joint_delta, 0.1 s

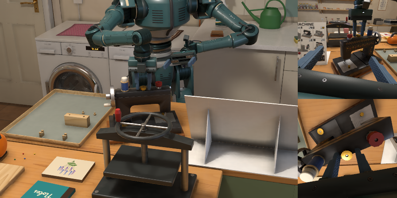R joints 77 39 -65 71 -105 102 53, 566 -282 218, 0 0 -100, 41 91 0, 37. L joints 65 27 -106 124 -34 -63 -95, 414 -72 229, 76 -64 -6, -64 -74 -21, 110. Torso joints 505. Base. Camera 2088 -742 888, -87 27 -42, 31 95 -3

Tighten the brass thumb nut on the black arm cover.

R509505483505512492245500 B500500500
